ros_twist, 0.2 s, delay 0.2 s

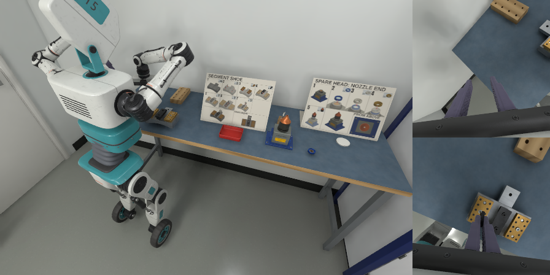R 350 16 136, 0 0 -100, 45 -89 0, 5. L 384 331 285, 42 0 -91, -45 -87 -21, 44. Base. Camera -410 -799 779, 65 36 -67, 48 -88 0

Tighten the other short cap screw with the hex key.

right_twist: {linear: {x: 0.038, y: -0.213, z: 0.012}, angular: {x: -0.02, y: -0.01, z: 0.52}}
right_gripper: {position: 0.000}
left_twist: {linear: {x: 0.000, y: 0.000, z: 0.000}, angular: {x: 0.00, y: 0.00, z: 0.00}}
left_gripper: {position: 0.044}
cmd_vel: {linear: {x: 0.000, y: 0.000}, angular: {z: 0.00}}
